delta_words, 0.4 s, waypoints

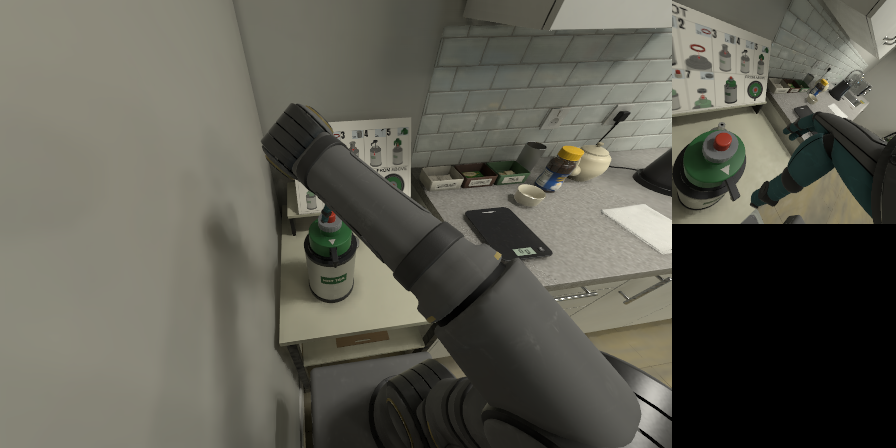R 19 301 344, -11 98 17, 82 0 57, 81, tips 12 -9 103, 18 87 105, 4 87 105. Base. Camera 1480, 0 71 71, 100 0 0

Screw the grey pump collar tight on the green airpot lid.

R right 2 up 1 near 5 ccw 1t500500500i500500500m500500500 B500500500
